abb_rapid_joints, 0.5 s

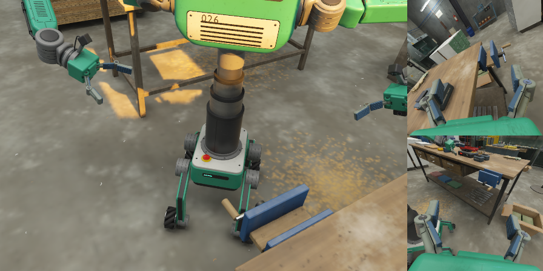R joints 138 76 28 120 -5 -38 92, 428 -269 965, 21 93 -32, 96 -26 -13, 116. L joints 66 107 97 132 26 -8 35, 433 420 973, 82 -53 -21, -57 -74 -35, 116. Torso joints 230. Camera 1121 78 1463, -74 -11 -67, -18 98 4
T_ROB_R: MoveAbsJ [137.7,76.1,28.0,119.6,-5.2,-38.0,91.8], vmax, fine, tool0;
T_ROB_R: g_MoveTo 116.0;
T_ROB_L: MoveAbsJ [65.9,107.2,97.4,131.6,26.4,-8.2,35.4], vmax, fine, tool0;
T_ROB_L: g_MoveTo 116.0;
Set_torso [230.0];

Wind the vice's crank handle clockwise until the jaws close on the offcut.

T_ROB_R: MoveAbsJ [111.4,63.2,48.2,122.4,12.1,-11.4,76.0], vmax, fine, tool0;
T_ROB_R: g_MoveTo 76.9;
T_ROB_L: MoveAbsJ [66.0,107.1,97.2,131.5,26.4,-8.2,35.3], vmax, fine, tool0;
